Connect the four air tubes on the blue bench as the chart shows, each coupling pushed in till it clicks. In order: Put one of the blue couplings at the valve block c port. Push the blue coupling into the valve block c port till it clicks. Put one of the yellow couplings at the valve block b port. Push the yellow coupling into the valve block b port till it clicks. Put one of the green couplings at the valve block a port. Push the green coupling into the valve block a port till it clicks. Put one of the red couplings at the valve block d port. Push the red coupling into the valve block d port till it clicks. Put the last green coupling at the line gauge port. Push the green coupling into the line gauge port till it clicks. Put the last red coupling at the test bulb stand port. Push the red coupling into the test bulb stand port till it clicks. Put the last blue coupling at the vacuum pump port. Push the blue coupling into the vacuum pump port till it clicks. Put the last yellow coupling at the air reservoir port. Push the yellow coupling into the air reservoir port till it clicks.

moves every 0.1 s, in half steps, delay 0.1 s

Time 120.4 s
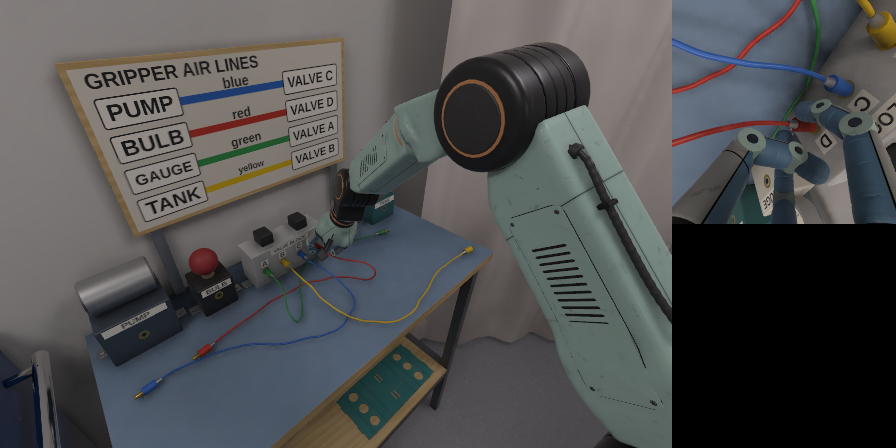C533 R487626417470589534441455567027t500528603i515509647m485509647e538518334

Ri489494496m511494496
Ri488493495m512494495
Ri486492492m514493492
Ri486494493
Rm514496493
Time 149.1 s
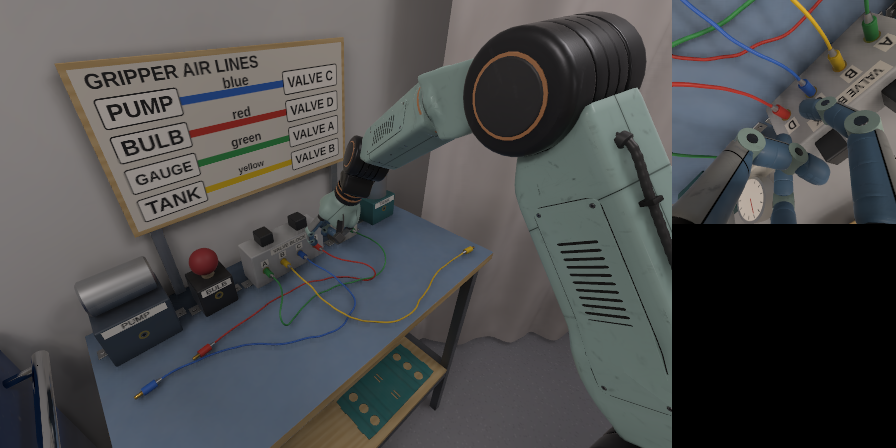C533 R486611410462590521421456543036t500529602i522512647m478512647e542513329

R460494460498464499500
R462496462498464499500
R460498460498462499500
R460498462498462499500
R460500460500462500500
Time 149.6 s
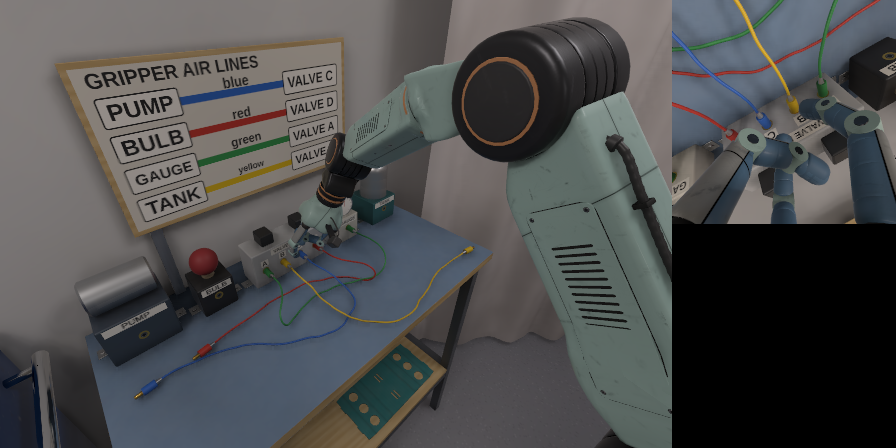C533 R475610399458591506410458514036t500529602i522512647m478512647e540513328

R462500462500464500500
R462500462499464497500
R462500462499464497500
R460502462500464500500
R460502462500464500500
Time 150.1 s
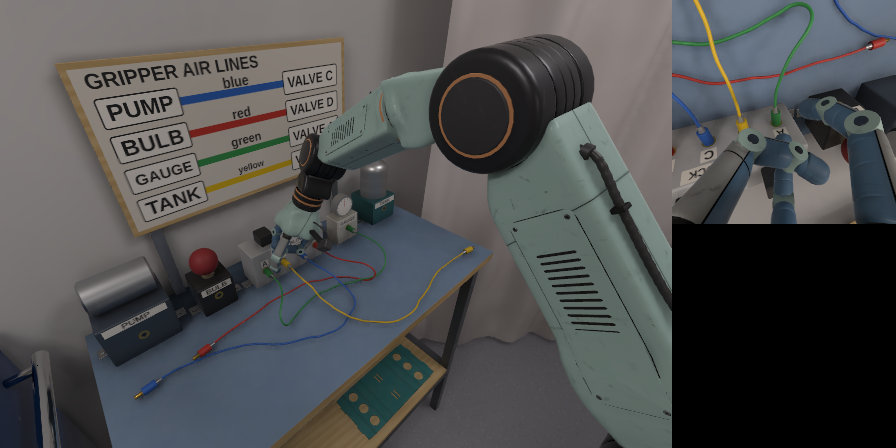C533 R464610388460591492410460482036t500529602i522512647m478512647e535516329

R459502459500464500500
R459504459500464500500
R460504462500462500500
R460506462501462498500
R455508457501464498500
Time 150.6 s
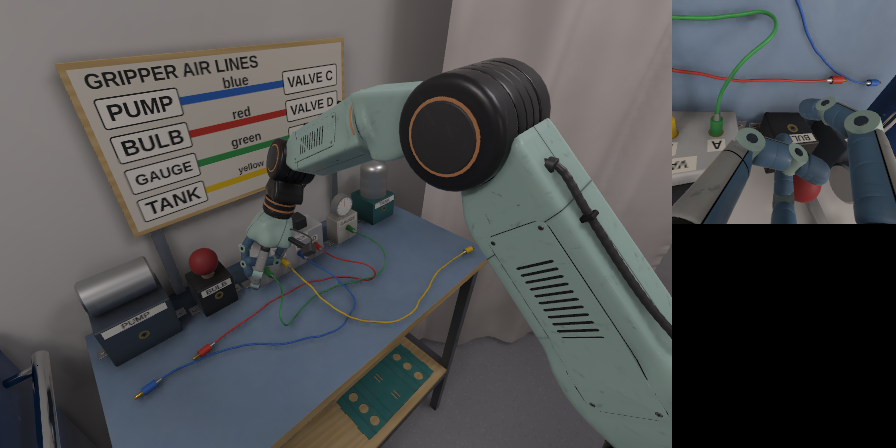C533 R453611377466592479422460452036t500529602i522512647m478512647e528521329

R448510452500466500500
R441516443500468500500
R436522436500472500500
R441530443500482500500
R454532455
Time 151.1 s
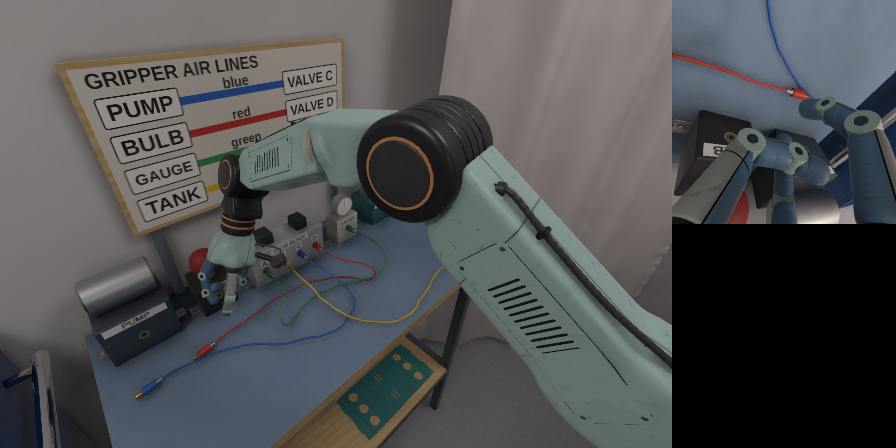C533 R439615362475592471440462430036t500529602i522512647m478512647e517529328

R469532470500498500500
R485530485
R494518493
R498506499
R500500500
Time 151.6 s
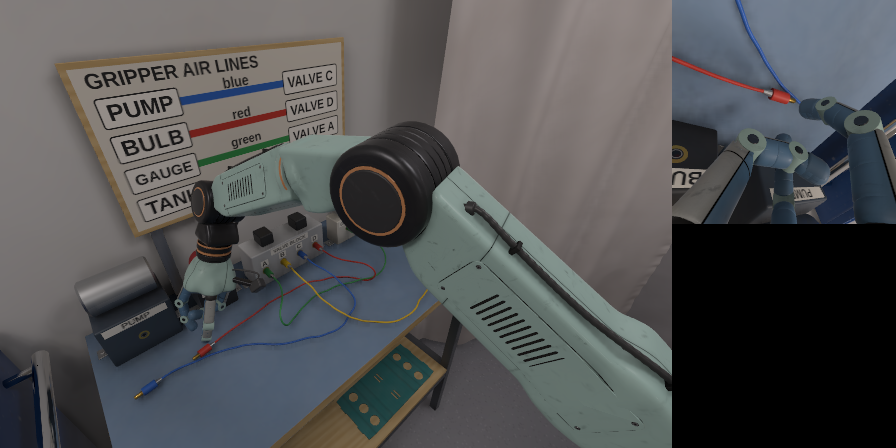C533 R431622355477593470442462428036t500529602i522512647m478512647e512534326

hold
R500502500
R501516503
R500532504499498502500
R500538504
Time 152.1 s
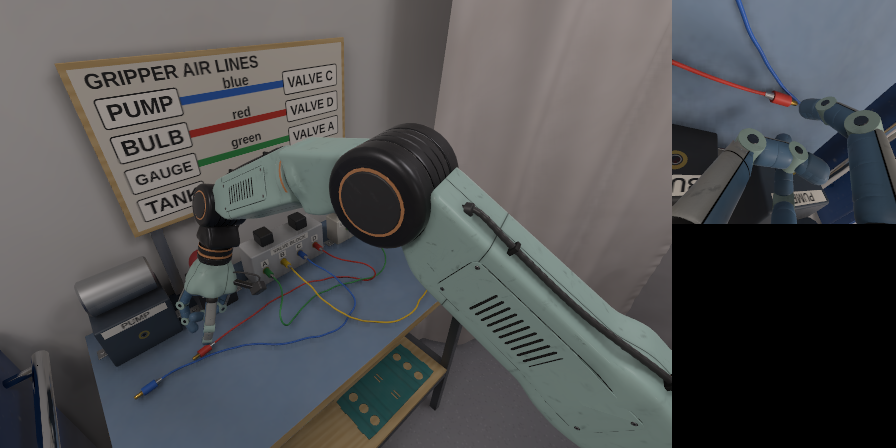C533 R431625355477592470442462428036t500529602i522512647m478512647e512534327

R501536503
R500532500
R500526500
R500520500
R500516500
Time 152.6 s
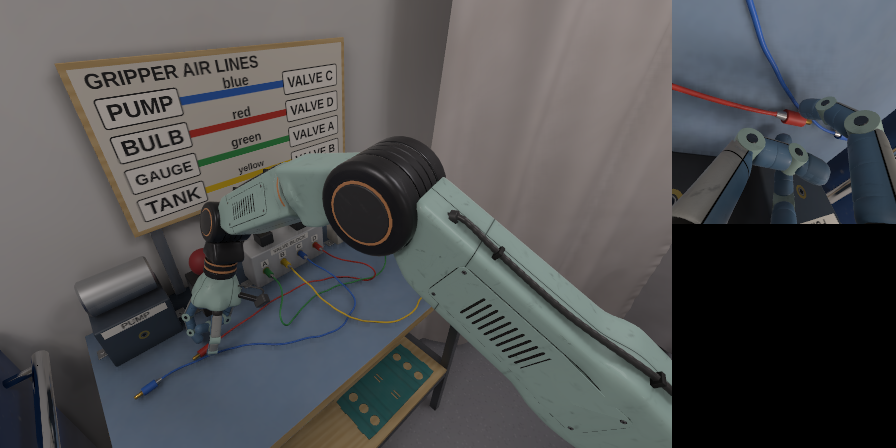C533 R431633356476592469443461427036t500529602i522512647m478512647e510538329

hold
hold
hold
Ri490495500m510495500
Ri482490491m518491491
Ri482490491m518490491
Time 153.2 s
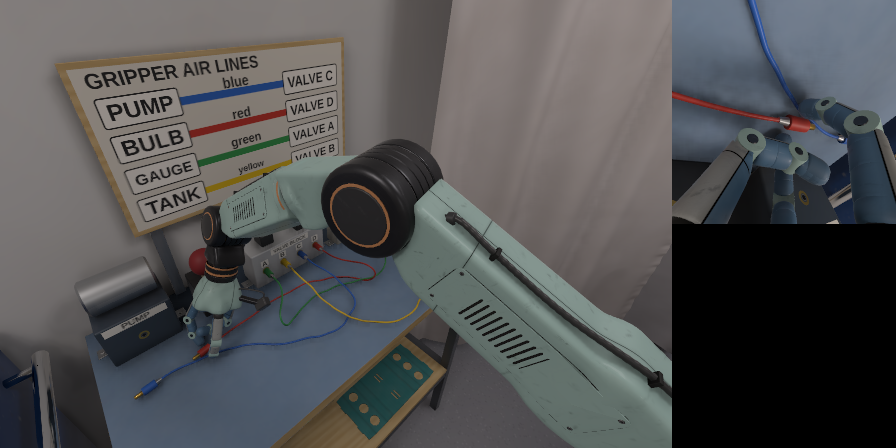C533 R431635356476592470443461427034t500529602i520511647m480511647e509539329

Ri483490489m517490489
Ri482494489m517493489
Ri481497489m519496489
Rm518499489
Rm518499490
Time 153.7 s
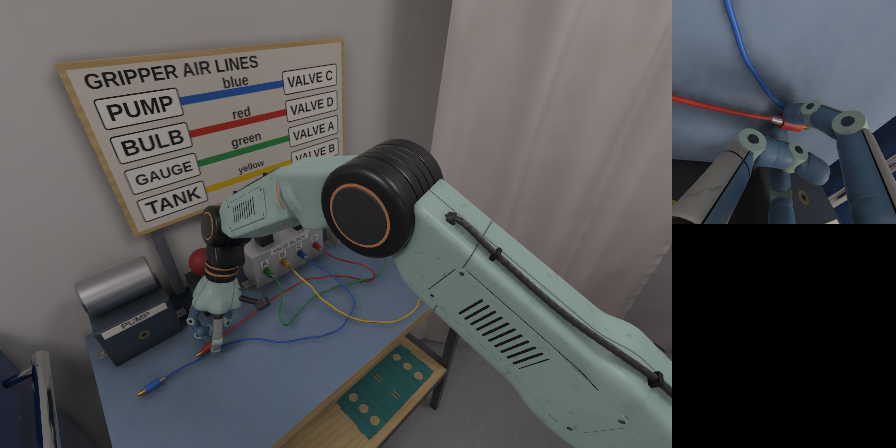C533 R431635356476592470443461427019t500529602i512501642m488501642e509539329

Rt500500499
Rt500499498
hold
hold
R502482501
R502462501500502500500
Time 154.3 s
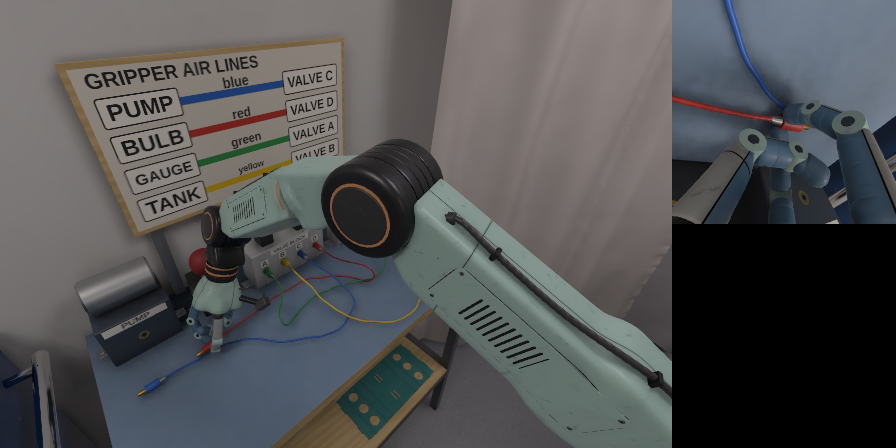C533 R431635356476592469443461427019t500528600i512501642m488501642e509539329

R506454502500512500500
R507458503500524500500
R507466503500532500500
R506474502500536500500
R506480502500536500500
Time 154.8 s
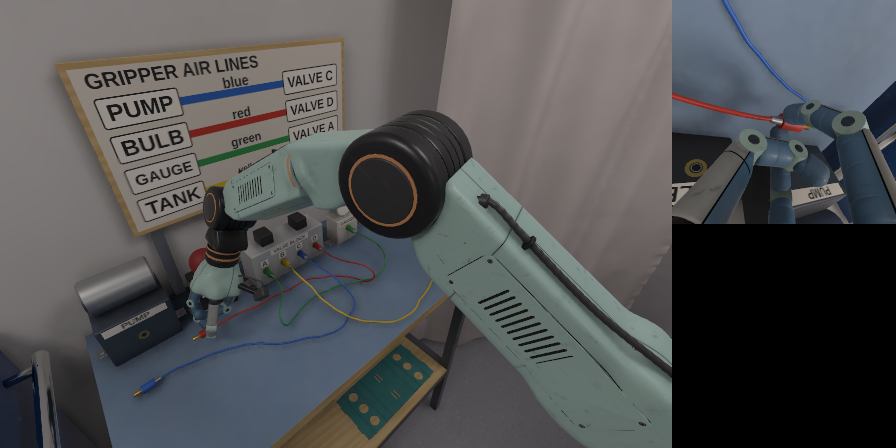C533 R433624357471592475431461439018t500527600i512501642m488501642e514531326

R506482502500536500500
R506484500501536498500
R506486500501536498500
R506484502500536500500
R507484505500536500500
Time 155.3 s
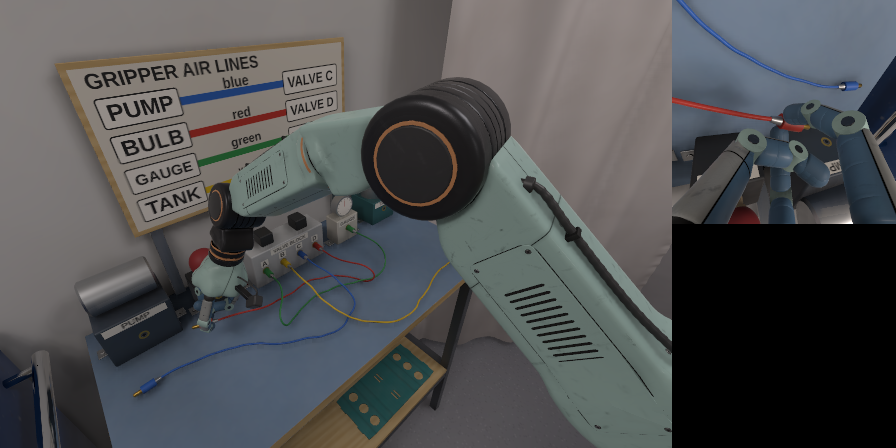C533 R434619357464592486414461466019t500528600i512501642m488502642e519523321

R507484503500536500500
R507486503500536500500
R507486503501536498500
R507486505501536498500
R507486505500536500500
